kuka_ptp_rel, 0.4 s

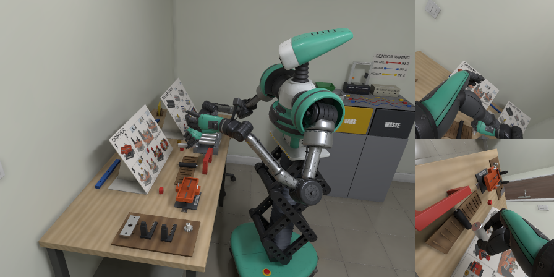R joints 26 37 -32 117 39 -69 -44, 497 -132 962, 51 -26 -82, 27 95 -13, 10, tips 16 29 124, 15 64 125, 7 44 64, -10 42 57, -21 41 52. L joints 16 31 -3 129 69 -50 68, 461 78 1226, 9 -99 -10, -100 -9 -2, 96, tips 15 12 123, 21 -106 124, 4 -106 125, -13 -107 122, -28 -104 102. Torso joints 334. Base. Camera 629 1160 1686, -16 -87 -47, -99 16 3

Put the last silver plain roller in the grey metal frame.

R: PTP_REL {A1 -16.23, A2 15.66, A3 13.22, A4 11.40, A5 7.98, A6 5.68, A7 0.45}
R: GRIP(0.0)
R: SET_thumb({thumb_x 0.0, thumb_y 4.5, thumb_z -2.3})
R: SET_index({index_x 0.3, index_y -5.1, index_z -2.1})
R: SET_ring({ring_x 0.4, ring_y 1.7, ring_z -0.4})
L: PTP_REL {A1 0.03, A2 0.00, A3 -0.01, A4 -0.07, A5 0.03, A6 0.01, A7 -0.04}
